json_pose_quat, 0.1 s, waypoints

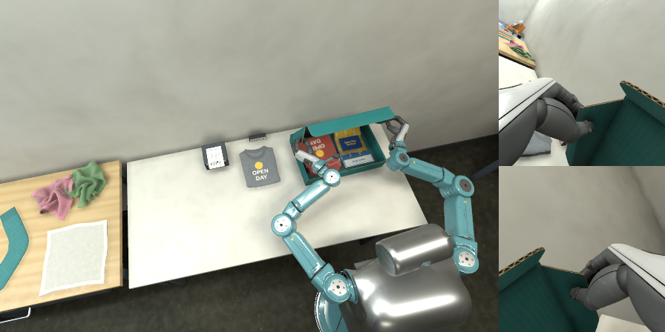R 784 -202 238, 96 23 -17, 25 -96 10, 0, tips 16 41 123, 20 53 124, 3 55 124. L 767 205 237, 97 -15 -17, -17 -98 -10, 0, tips 17 -41 123, 20 -54 124, 5 -56 124. Base. Camera 170 503 1344, 43 -4 -90, -20 -98 -5
{"right": {"position": [0.784, -0.202, 0.238], "rotation": [0.045, -0.753, -0.130, -0.644], "gripper": 0.000, "thumb": [0.016, 0.041, 0.123], "index": [0.020, 0.053, 0.124], "middle": [0.003, 0.055, 0.124]}, "left": {"position": [0.767, 0.205, 0.237], "rotation": [0.016, 0.757, -0.099, 0.646], "gripper": 0.000, "thumb": [0.017, -0.041, 0.123], "index": [0.020, -0.054, 0.124], "middle": [0.005, -0.056, 0.124]}, "base": [0.000, 0.000, 0.000]}

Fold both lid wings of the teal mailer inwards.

{"right": {"position": [0.774, -0.194, 0.234], "rotation": [0.047, -0.754, -0.132, -0.642], "thumb": [0.018, 0.053, 0.118], "index": [0.020, 0.046, 0.121], "middle": [0.005, 0.048, 0.121]}, "left": {"position": [0.763, 0.194, 0.233], "rotation": [0.023, 0.754, -0.105, 0.648], "thumb": [0.017, -0.053, 0.118], "index": [0.020, -0.045, 0.120], "middle": [0.005, -0.047, 0.120]}, "base": [0.000, 0.001, 0.000]}
